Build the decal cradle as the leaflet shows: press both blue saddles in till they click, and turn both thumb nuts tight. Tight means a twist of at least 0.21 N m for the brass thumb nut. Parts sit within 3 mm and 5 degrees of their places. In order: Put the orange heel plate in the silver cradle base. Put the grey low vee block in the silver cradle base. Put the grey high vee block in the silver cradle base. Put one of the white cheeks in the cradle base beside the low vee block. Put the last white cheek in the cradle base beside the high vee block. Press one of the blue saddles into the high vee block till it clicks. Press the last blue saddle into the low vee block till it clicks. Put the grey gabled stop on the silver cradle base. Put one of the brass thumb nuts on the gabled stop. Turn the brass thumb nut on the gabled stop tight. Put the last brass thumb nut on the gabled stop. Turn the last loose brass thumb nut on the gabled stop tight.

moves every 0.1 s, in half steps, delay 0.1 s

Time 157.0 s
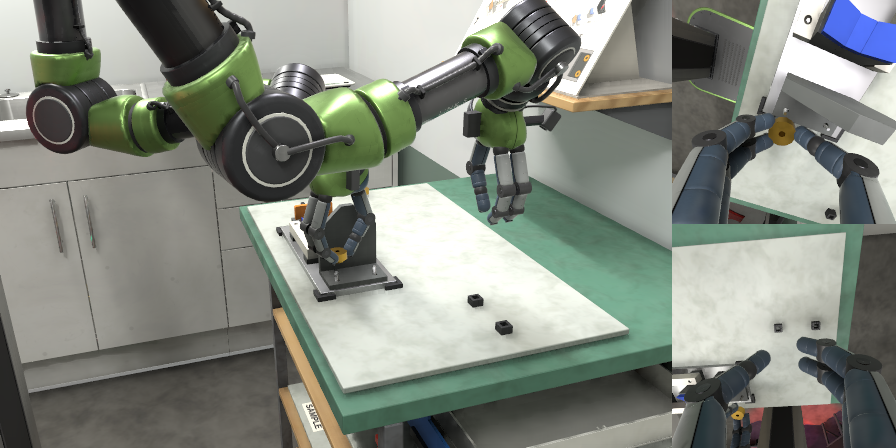C521 R546581463500600500530500405027t500477645i512521646m488522646e476541408 L494603478496600498585504552018t500518645i512482646m488483646e398552496

L498502499
hold
hold
L496502505
L496506511
L497510510
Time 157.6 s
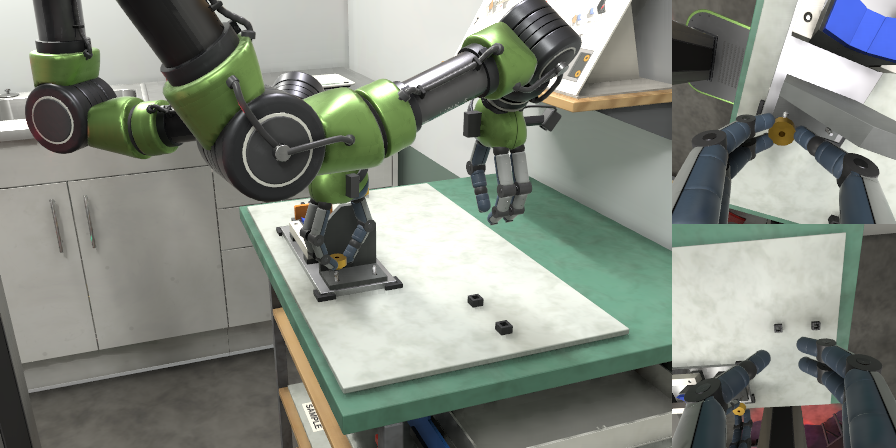C521 R546581463500600500530500405027t500477645i512521646m488522646e476541408 L494605479496600498585505552018t500518645i512482646m488483646e398552496

L496510505
hold
hold
L498500499
hold
hold
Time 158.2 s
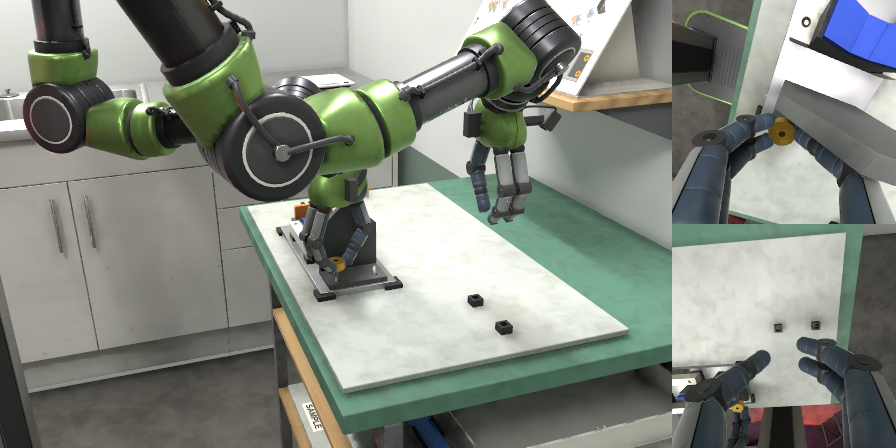C521 R546581463500600500530500405027t500477645i512521646m488522646e476541408 L494606480496600497585505552018t500518645i512482646m488483646e397552496

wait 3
L498500499501498498500
L498504499
L498508499t500488496i500512495m500512495
L498512499
L498512499
L498512499
